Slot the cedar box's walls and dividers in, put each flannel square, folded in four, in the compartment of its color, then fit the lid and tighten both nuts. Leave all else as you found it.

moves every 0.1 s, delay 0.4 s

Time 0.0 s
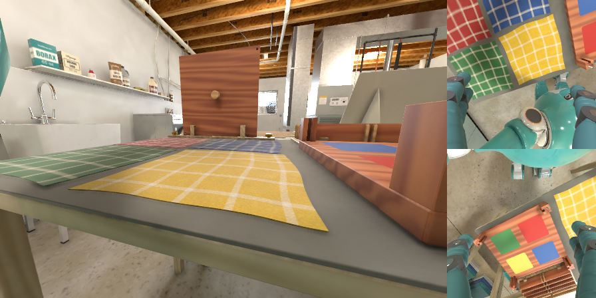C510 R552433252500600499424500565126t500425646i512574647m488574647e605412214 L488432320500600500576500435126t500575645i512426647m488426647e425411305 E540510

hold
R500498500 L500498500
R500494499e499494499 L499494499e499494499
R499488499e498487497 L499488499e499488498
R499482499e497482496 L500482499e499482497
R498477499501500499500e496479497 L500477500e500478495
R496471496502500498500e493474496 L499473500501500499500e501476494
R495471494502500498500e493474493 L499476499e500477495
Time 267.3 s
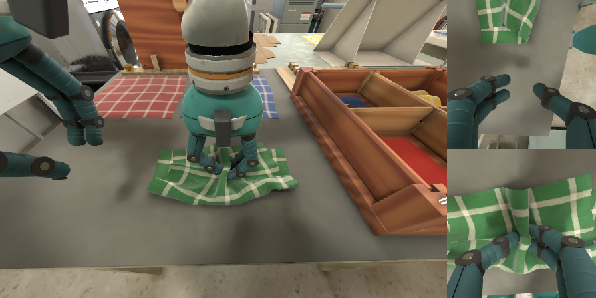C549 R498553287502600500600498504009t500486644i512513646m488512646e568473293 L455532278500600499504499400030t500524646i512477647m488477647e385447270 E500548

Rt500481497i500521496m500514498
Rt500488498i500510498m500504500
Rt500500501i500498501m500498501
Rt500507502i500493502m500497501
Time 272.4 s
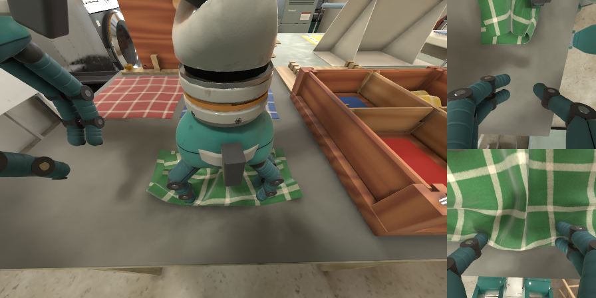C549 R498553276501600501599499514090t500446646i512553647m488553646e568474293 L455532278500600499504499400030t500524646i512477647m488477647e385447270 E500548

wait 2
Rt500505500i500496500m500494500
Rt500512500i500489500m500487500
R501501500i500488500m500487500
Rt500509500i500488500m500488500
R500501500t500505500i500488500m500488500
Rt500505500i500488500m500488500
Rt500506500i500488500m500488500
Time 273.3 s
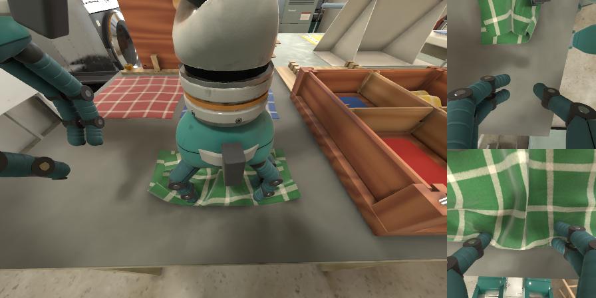C549 R499553276501600501599499514074t500454646i512546647m488544646e568474293 L455532278500600499504499400030t500524646i512477647m488477647e385447270 E500548

Rt500511500i500488500m500489500
Rt500512500i500489500m500495500
Rt500512500i500495500m500495500
R500501500t500506500i500495500
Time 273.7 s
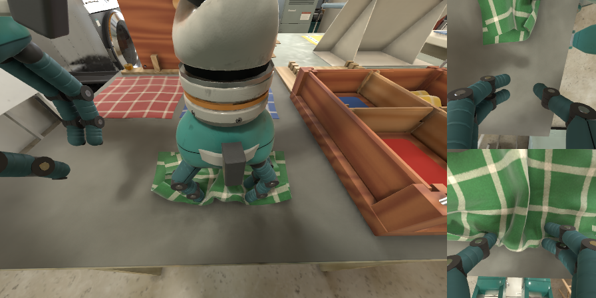C549 R499553276501600501599499514057t500460646i512535647m488532647e568474293 L455532278500600499504499400030t500524646i512477647m488477647e385447270 E500548

R500500500i500499500m500499500
Rt500510497i500491498m500492498
R500501500t500519494i500485496m500486496
Rt500519493i500484495m500485495
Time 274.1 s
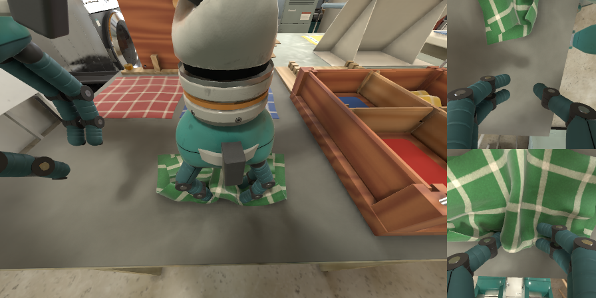C549 R499553276501600501599499515038t500472646i512527647m488526647e568474293 L455532278500600499504499400030t500524646i512477647m488477647e385447270 E500548

Rt500510497i500490498m500491498
Rt500501501i500497501m500497501
Rt500495503i500502502m500502502
Rt500496503i500502502m500502502
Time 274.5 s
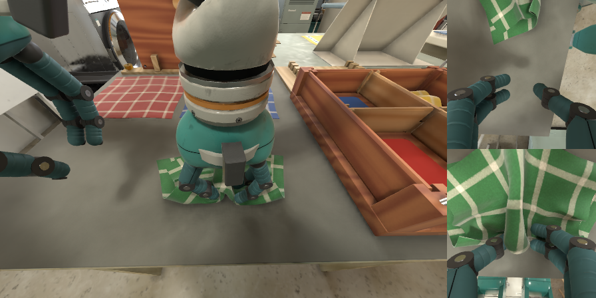C549 R499553276501600501599499514009t500488641i512514643m488514643e568474293 L455532278500600499504499400030t500524646i512477647m488477647e385447270 E500548

Ri500501501
Rt500498502i500501501m500501501
Rt500498501m500501501
Rt500498501
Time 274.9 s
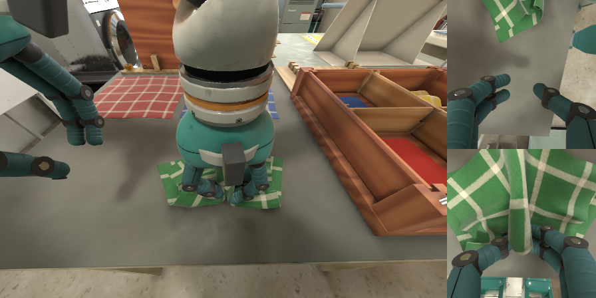C549 R499553276501600501599499515009t500486643i512513645m488512645e568474293 L455532278500600500504500400030t500524646i512477647m488477647e385447270 E500548

Ri500501501
hold
Rt500499501
R500500500
R500499501500501500500t500498501i500502501m500502501
R500497502500502500500t500494500i500507500m500507501
R500496505t500490500i500511500m500511501
R499498508t500491500i500510500m500510500
R499500509m500507500
R499500510
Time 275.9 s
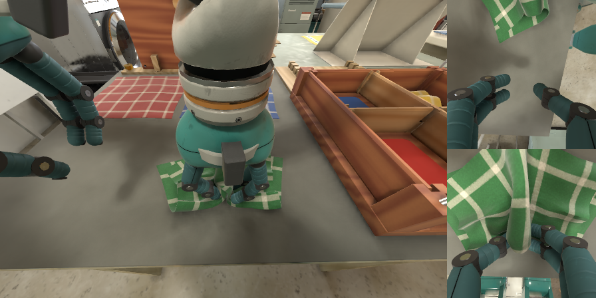C549 R499553276501600501599499514015t500483645i512515647m488514646e568474293 L455532278500600499504499400030t500524646i512477647m488477647e385447270 E500548

R499500511
R499500511
R499500508
R500500505
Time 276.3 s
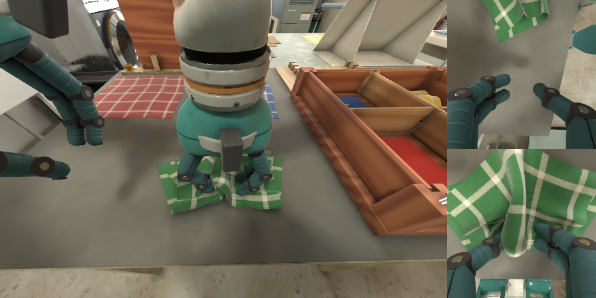C549 R498552280501600501599499513035t500473645i512525647m488525647e568473293 L455532278500600499504499400030t500524646i512477647m488477647e385447270 E500548

hold
R500501501
hold
R500500500
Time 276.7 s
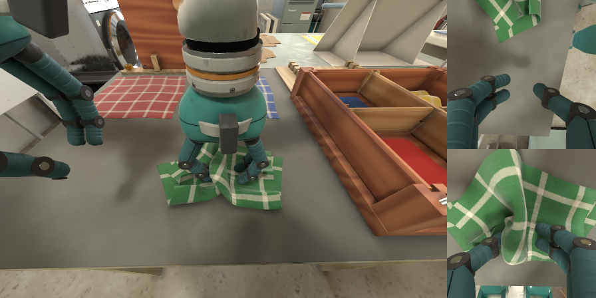C549 R498552284501600501599499513036t500473646i512526647m488526647e568473293 L455532278500600499504499400030t500524646i512477647m488477647e385447270 E500548

hold
R499499499500500497500
R497498497500500494500
R496499494
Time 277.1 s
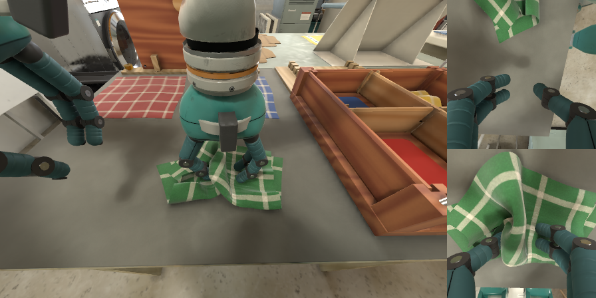C549 R498552284501600501599499513036t500473646i512526647m488526647e568473293 L455532278500600499504499400030t500524646i512477647m488477647e385447270 E500548

R497500492500500498500
R498500491
R498500491
R498500490
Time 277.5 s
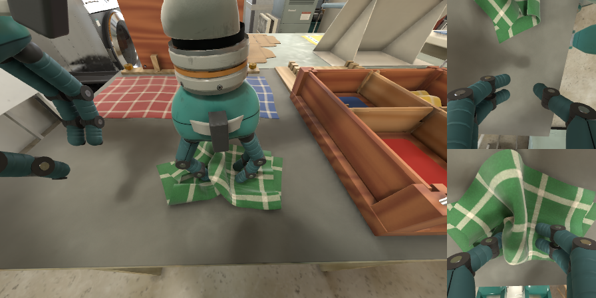C549 R497552283506600501599494513036t500473646i512526647m488526647e564472294 L454532278500600499504499400030t500524646i512477647m488477647e385447270 E500548

R497500490
R497500490
R497499490
R498496492
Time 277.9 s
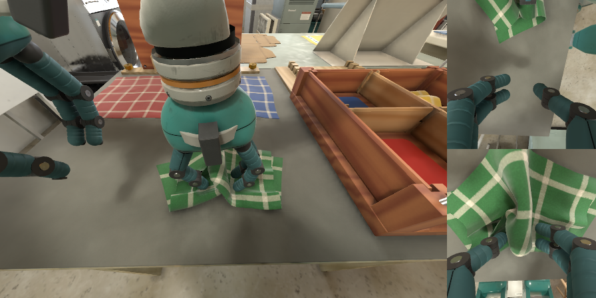C549 R496552279507600501599493513036t500473646i512526647m488526647e562473294 L455532278500600499504499400030t500524646i512477647m488477647e385447270 E500548

R499493495
R499492497
R500492498
R500493499
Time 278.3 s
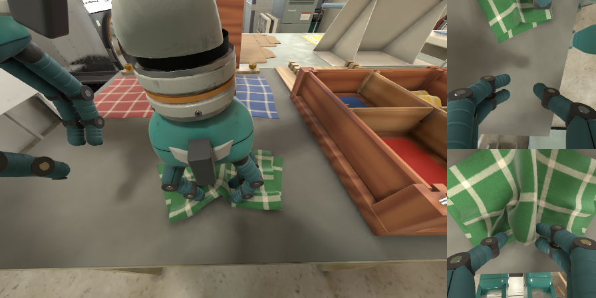C549 R495551275507600501599493513036t500473645i512526647m488526647e560473294 L455532278500600499504499400030t500524646i512477647m488477647e385447270 E500548

R500495499
R500497500
hold
hold
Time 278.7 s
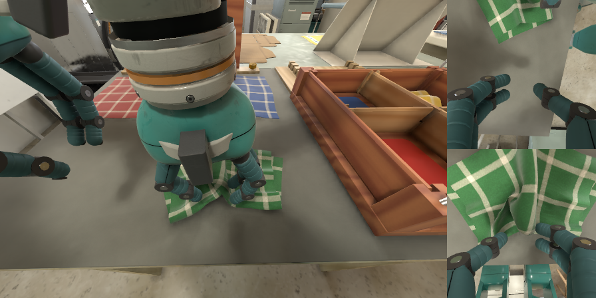C549 R495547274507600501599493513036t500473645i512526647m488526647e560471294 L455532278500600499504499400030t500524646i512477647m488477647e385447270 E500548

R501500503t500499500i500502500m500502500
R502500506500501501500t500493500i500507500m500507500
R503500510500501502500
R503500512500501502500
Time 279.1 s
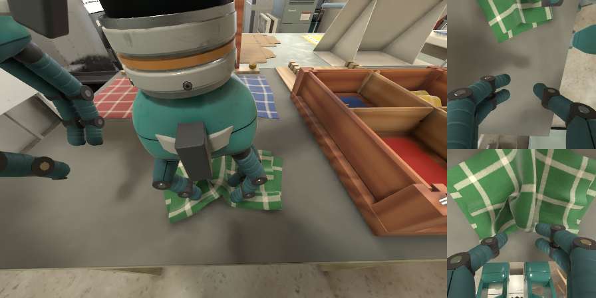C549 R495547274507600501599493513036t500473645i512526647m488526647e560470294 L455532278500600499504499400030t500524646i512477647m488477647e385447270 E500548

R503500513500501503500
R503500513
R503502511500500502500
R503505509
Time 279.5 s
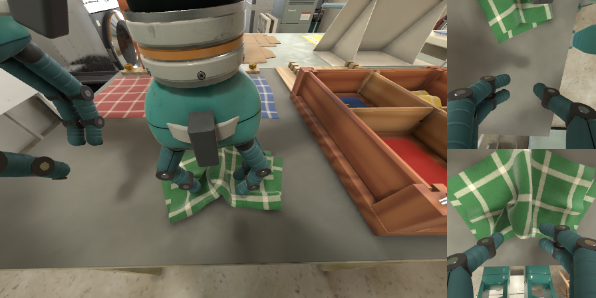C549 R496547277505600501599495512049t500466646i512532647m488532647e564470294 L455532278500600499504499400030t500524646i512477647m488477647e385447270 E500548

R502510506500500501500
R500512503
R500511500
R500507500
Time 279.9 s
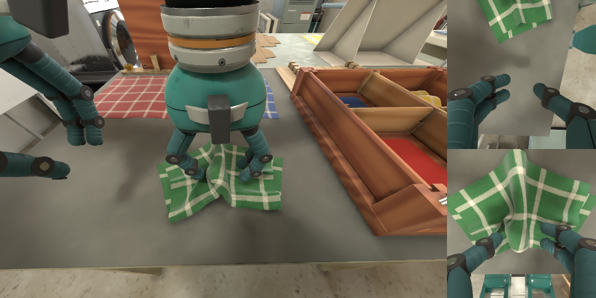C549 R497548282502600501599498511050t500466645i512533647m488533647e568471293 L455532278500600499504499400030t500524646i512477647m488477647e385447270 E500548

hold
hold
R500500500
hold
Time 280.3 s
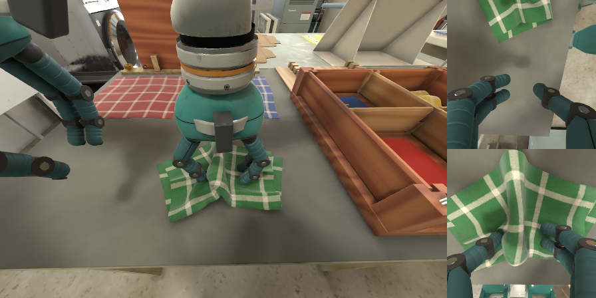C549 R497552283501600501599499511050t500466645i512533647m488533647e568473293 L455532278500600499504499400030t500524646i512477647m488477647e385447270 E500548

Rt500504500i500496500m500496500
Rt500505500i500495500m500495500
Rt500505500i500495500m500495500
Rt500505500i500495500m500495500
Rt500505500i500495500m500495500
Rt500505500i500495500m500495500
Rt500505500i500495500m500495500
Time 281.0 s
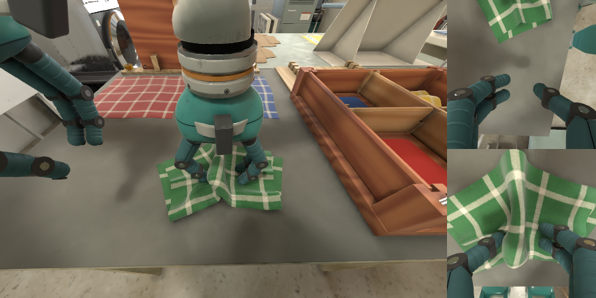C549 R497552283501600501599499511042t500470646i512529647m488529647e568474293 L455532278500600499504499400030t500524646i512477647m488477647e385447270 E500548

Rt500505500i500495500m500495500
Rt500505500i500495500m500495500
Rt500505500i500495500m500495500
Rt500505500i500495500m500495500
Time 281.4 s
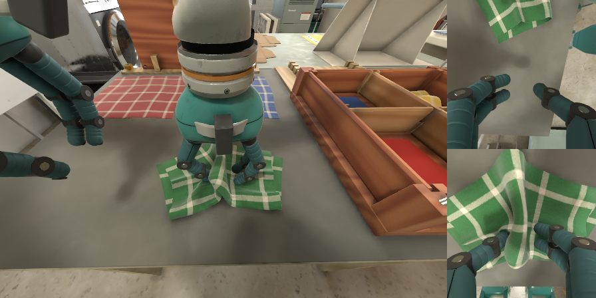C549 R497552283501600501599499511030t500476646i512523647m488523647e568474293 L455532278500600499504499400030t500524646i512477647m488477647e385447270 E500548

Rt500505500i500495500m500495500
Rt500505500i500495500m500494500
Rt500505500i500495500m500494500
Rt500505500i500495500m500494500
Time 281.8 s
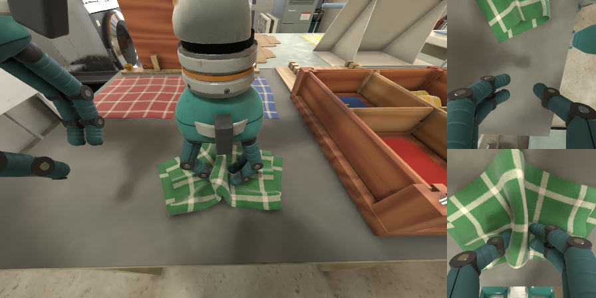C549 R497552283501600501599499511018t500482646i512517647m488517647e568474293 L455532278500600499504499400030t500524646i512477647m488477647e385447270 E500548

Rt500505500i500494500m500494500
Rt500505500i500494500m500494500
Rt500505500i500494500m500494500
Rt500506499i500493499m500493499
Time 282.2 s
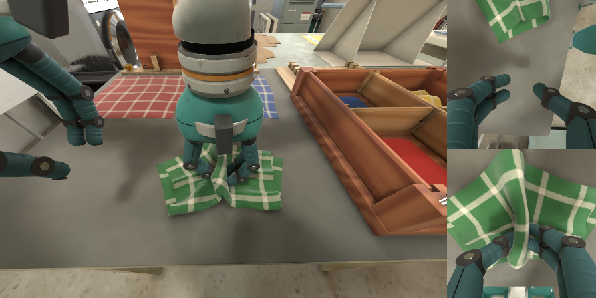C549 R497552283501600501599499511006t500488646i512511647m488511647e568474293 L455532278500600499504499400030t500524646i512477647m488477647e385447270 E500548

Rt500502499i500492499m500492499
Rt500509497i500492497m500492497
Rt500519491i500486493m500485493
Rt500528485i500480489m500479488
Rt500529483i500478488m500477487
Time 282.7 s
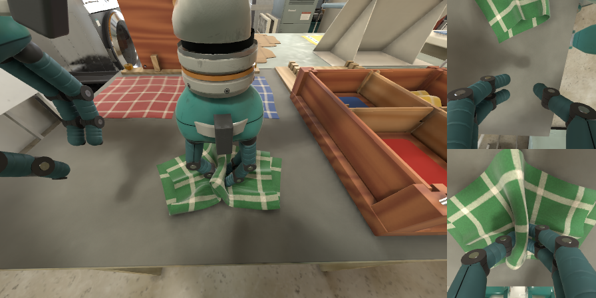C549 R497552283501600501599499511001t500490647i512508648m488507649e568473293 L455532278500600499504499400030t500524646i512477647m488477647e385447270 E500548

R500501500
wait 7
R500498500
R500495501
R501491502
R501488502
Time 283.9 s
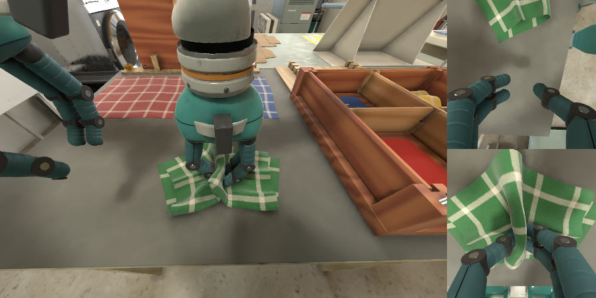C549 R497552283501600501599499511000t500490647i512506648m488506648e568473293 L455532278500600499504499400030t500524646i512477647m488477647e385447270 E500548

R500488501500500501500
R499489501
R499489502
R500488502
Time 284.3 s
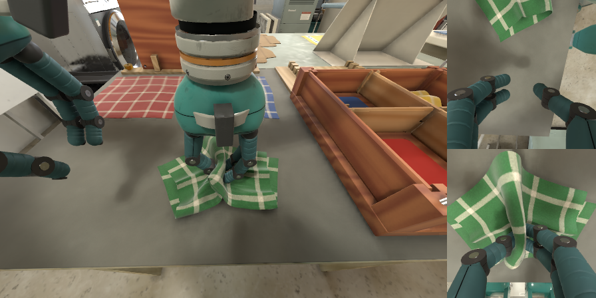C549 R497548284501600501599499511000t500490647i512506648m488506648e568471293 L455532278500600499504499400030t500524646i512477647m488477647e385447270 E500548

R500488501
R500488501
R500491501
R500494501
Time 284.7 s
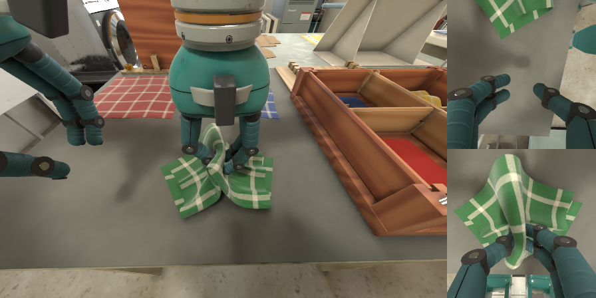C549 R497543284500600501599500511000t500490647i512506647m488506648e569468294 L455532278500600499504499400030t500524646i512477647m488477647e385447270 E500548

hold
hold
hold
R500495502
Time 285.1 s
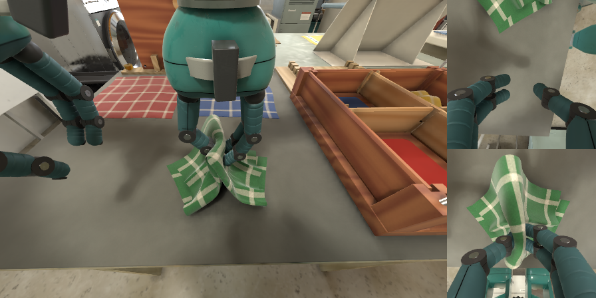C549 R497539285500600501599500511000t500490647i512506647m488506648e570466294 L455532278500600499504499400030t500524646i512477647m488477647e385447270 E500548

R500490503
R501485504e503487500
R502482504
R503479504
R504480504
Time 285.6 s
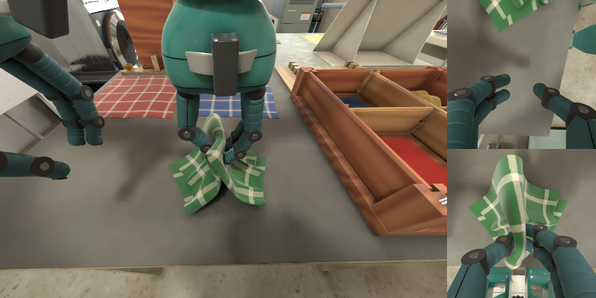C549 R497538285500600501599500511000t500490647i512506647m488506648e570464294 L455532278500600499504499400030t500524646i512477647m488477647e385447270 E500548

R505480504500501500500
R506480504
R508481504500501500500
R509481503499501500500
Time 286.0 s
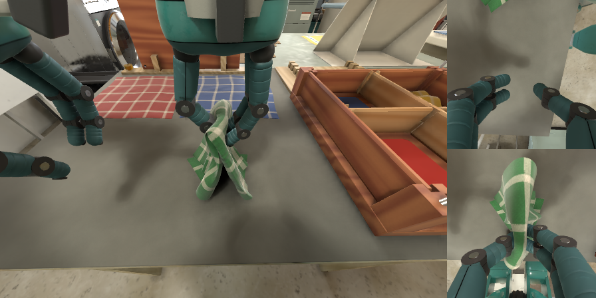C549 R498530287500600501599500511000t500490647i512506647m488506648e572458293 L455532278500600499504499400030t500524646i512477647m488477647e385447270 E500548

R510482503499501500500
R510482503500501500500
R510484503
R509486503500501500500
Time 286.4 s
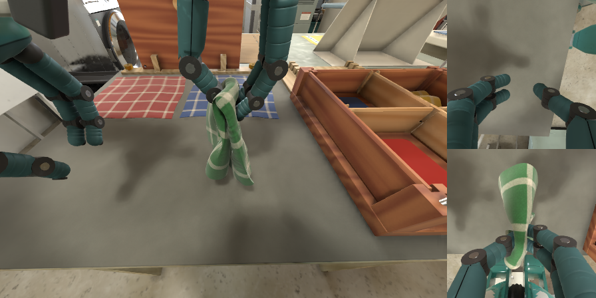C549 R501521289500600501600500510000t500490647i512506647m488506648e576453292 L455532278500600499504499400030t500524646i512477647m488477647e385447270 E500548

R507489502
R505493501
R503496500
hold
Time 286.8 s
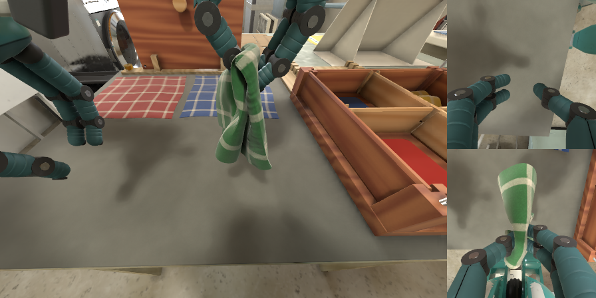C549 R505513290500600500600500508000t500490647i512506647m488506648e581449291 L455532278500600499504499400030t500524646i512477647m488477647e385447270 E500548

hold
hold
hold
hold
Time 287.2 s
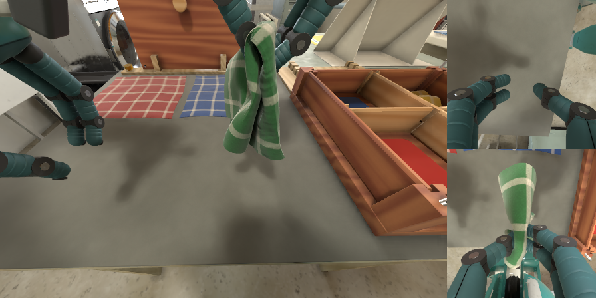C549 R507511291500600500600500508000t500490647i512506647m488506648e582448290 L455532278500600499504499400030t500524646i512477647m488477647e385447270 E500548

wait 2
E493498
E472490
E439479
E407467
E384459
E376456
E385460
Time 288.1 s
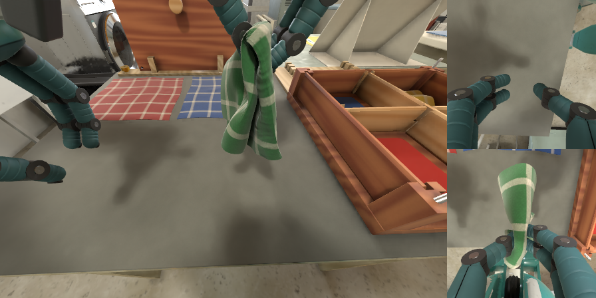C548 R506511291500600500600500510000t500490647i512506647m488506648e581448291 L454532277500600499505499400030t500524646i512477647m488477647e384447268 E496547

E411469
E447482
hold
hold
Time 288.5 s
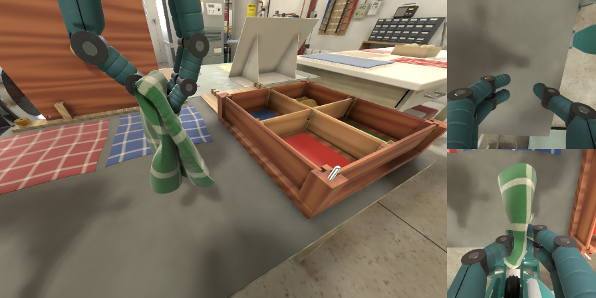C539 R484517286500600500589500545000t500490647i512506647m488506648e553455314 L440539254500600500542499409030t500524646i512477647m488477647e378454219 E468537

hold
hold
hold
hold
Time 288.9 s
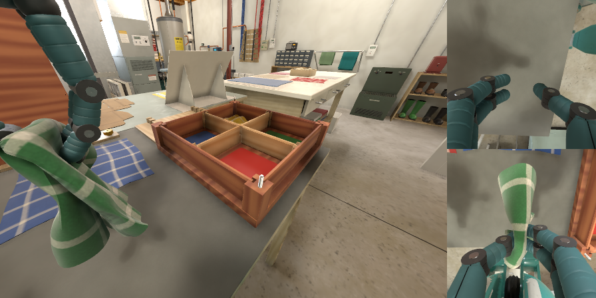C532 R465517271500600500567500574000t500490647i512506647m488506648e519455322 L435539226500600500572499430030t500524646i512477647m488477647e391453171 E455532

R507498507500501500500
R515494515
R522491522
R527489526500501500500
R530488527e543489511
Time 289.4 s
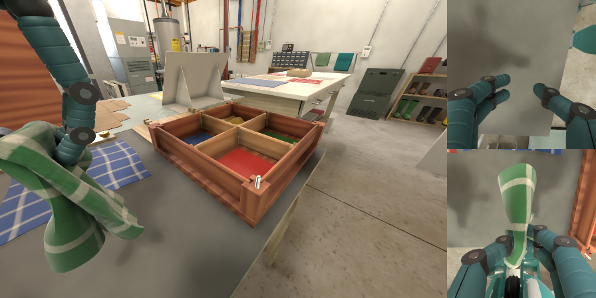C532 R465517272500600500566500575000t500490647i512506647m488506648e519455323 L435539224501600500573499431030t500524646i512477647m488477647e391454170 E454532

R531488527
R532490528
R531493529500501499500
R530496530
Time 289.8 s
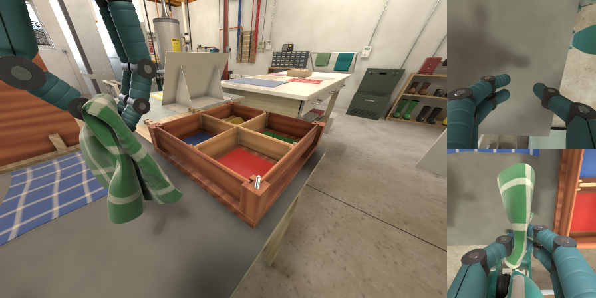C532 R476512282499600500567500574000t500490647i512506647m488506648e535451329 L435539224501600500573499431030t500524646i512477647m488477647e391454170 E454532

R530498530
R532499531
R532499531
R531501530
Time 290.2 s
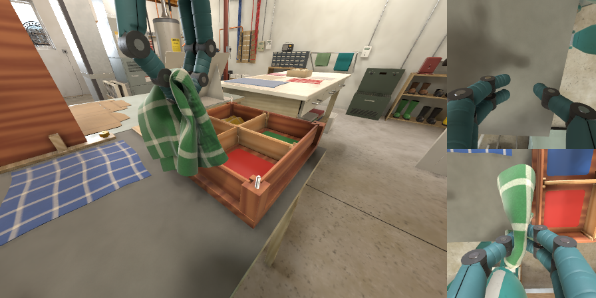C532 R490509295500600500567500574000t500490647i512506647m488506648e556449330 L435539224501600500573499431030t500524646i512477647m488477647e391454170 E454532

R531502530
R532501531
R534499530
R533499530501501500500
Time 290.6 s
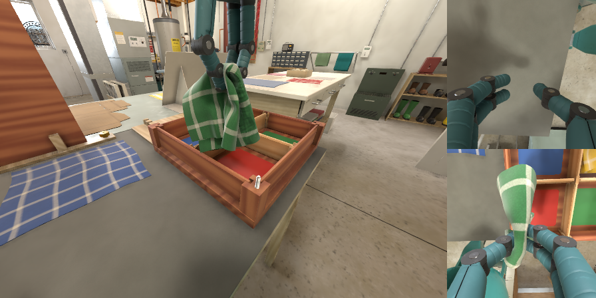C532 R504509308500600500567500574000t500490647i512506647m488506648e577448327 L435539224501600500573500431030t500524646i512477647m488477647e391454170 E454532

R532500530
R532500530
R532500530
R532500529
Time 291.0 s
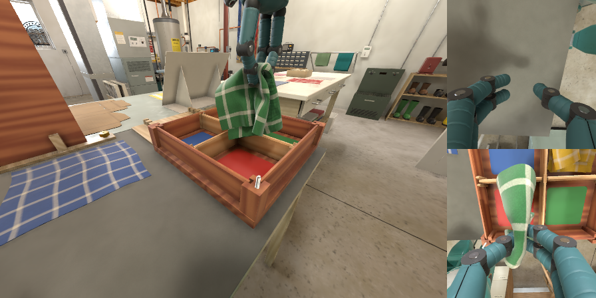C532 R519509322500600500568500573000t500490647i512506647m488506648e593446319 L435539224501600500573499431030t500524646i512477647m488477647e391454170 E454532

R532500529
R531500529
R530500529
R530500529500501500500
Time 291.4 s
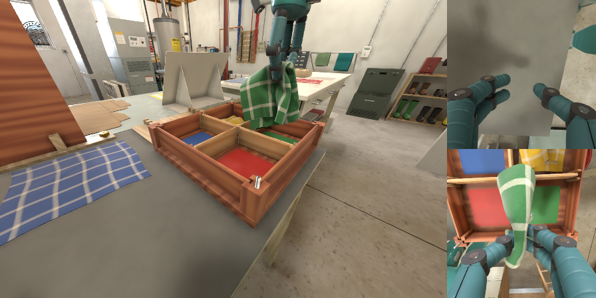C532 R533509335499600500568500573000t500490647i512506647m488506648e603443311 L435539224501600500573499431030t500524646i512477647m488477647e391454170 E454532

R531501529
R531503529e504502497
R530504530
R527503528
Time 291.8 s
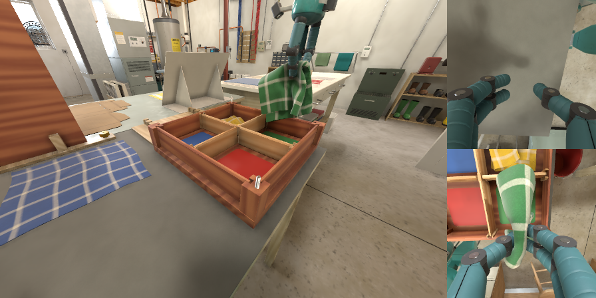C532 R547509348499600500569500573000t500490647i512506647m488506648e608441306 L435539224501600500573499431030t500524646i512477647m488477647e391454170 E454532

R524503523
R518502518
R514501513
R508500507
